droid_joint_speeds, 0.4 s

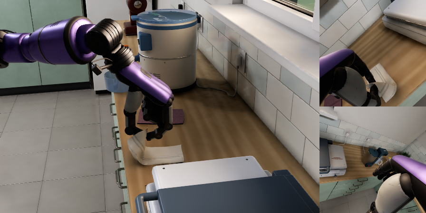R joints 86 4 -66 105 50 -115 83, 657 93 1327, 0 0 -100, 100 0 0, 168, tips 26 -19 216, 37 182 218, 7 183 219, -22 184 213, -49 181 180. L joints -38 41 44 121 42 -77 30, 386 824 941, -11 -9 -99, -80 -59 14, 0, tips 29 -66 196, 32 -91 199, 12 -79 109, -18 -75 98, -39 -74 89. Torso joints 634. Camera 1119 -78 1556, -55 73 -40, 81 59 -3

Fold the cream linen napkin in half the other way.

[0.00, 0.00, 0.00, 0.00, 0.00, 0.00, 0.00, 0.00, 0.000, 0.000, 0.000, 0.000, 0.000, 0.000, 0.000, 0.000, 0.000, 0.000, 0.000, 0.000, 0.000, 0.000, 0.000, 0.44, 0.53, -0.34, -0.65, 0.48, -0.44, 0.09, 1.00, 0.000, 0.000, 0.000, 0.000, 0.000, 0.000, 0.000, 0.000, 0.000, 0.000, 0.000, 0.000, 0.000, 0.000, 0.000, 0.000]
